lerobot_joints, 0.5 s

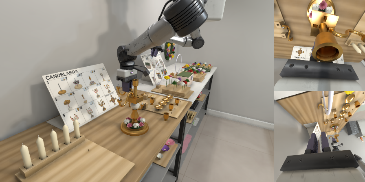R joints -38 23 12 140 52 -79 -49, 222 -255 301, 28 49 -82, -86 50 0, 15. L joints 43 57 -83 105 55 -66 19, 390 308 204, 0 0 -100, 57 82 0, 9. Torso joints 634. Base. Camera 333 1071 473, 1 -94 -34, -100 -2 2
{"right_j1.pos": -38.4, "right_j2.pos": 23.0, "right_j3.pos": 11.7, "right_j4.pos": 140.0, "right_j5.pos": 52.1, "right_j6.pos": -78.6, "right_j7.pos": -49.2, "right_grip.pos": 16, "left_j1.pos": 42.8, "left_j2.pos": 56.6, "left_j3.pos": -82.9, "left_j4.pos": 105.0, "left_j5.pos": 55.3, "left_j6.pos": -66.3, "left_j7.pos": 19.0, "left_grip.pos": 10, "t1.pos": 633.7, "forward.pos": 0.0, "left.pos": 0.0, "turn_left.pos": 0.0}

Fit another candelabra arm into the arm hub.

{"right_j1.pos": -38.4, "right_j2.pos": 23.1, "right_j3.pos": 11.7, "right_j4.pos": 140.0, "right_j5.pos": 52.1, "right_j6.pos": -78.6, "right_j7.pos": -49.2, "right_grip.pos": 16, "left_j1.pos": 42.3, "left_j2.pos": 55.9, "left_j3.pos": -83.0, "left_j4.pos": 103.7, "left_j5.pos": 54.8, "left_j6.pos": -65.7, "left_j7.pos": 18.7, "left_grip.pos": 0, "t1.pos": 633.7, "forward.pos": 0.0, "left.pos": 0.1, "turn_left.pos": 0.0}
